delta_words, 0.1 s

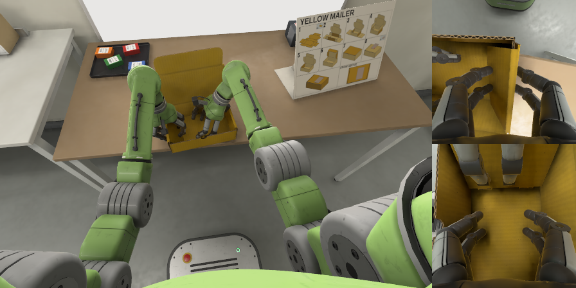R -59 658 455, -48 87 -12, -24 0 97, 70, tips 18 -43 146, 18 43 146, -18 43 147, -18 -43 146. L -161 643 420, 10 99 2, -96 11 -25, 36, tips 19 25 146, 18 -27 145, -18 -28 145, -18 25 145. Base. Camera 1425, 0 87 50, 100 0 0

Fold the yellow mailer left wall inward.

R left 1 down 14 near 2 tipaway 0 open 1t500500500i500500500m500507501r500505501 L left 3 down 5 tipnear 1 tipleft 4 close 10t500496499i500505499m500506500r500494499 B500500500
